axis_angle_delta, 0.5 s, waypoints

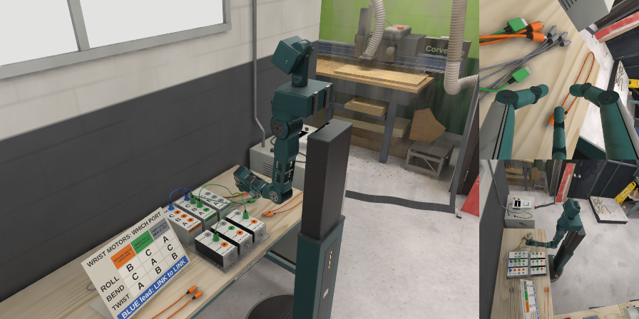R 371 -191 108, -24 -66 -72, -93 -4 35, 39, tips 0 -28 152, 24 14 152, -24 14 153. Base. Camera -650 1185 1252, 56 -67 -48, -78 -63 -2

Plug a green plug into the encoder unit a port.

position: 0.0 0.0 0.0; gripper: 3.9; thumb: 0.0 0.0 0.0; index: 0.0 0.0 0.0; middle: 0.0 0.0 0.0
base: 3.0 0.0 0.0
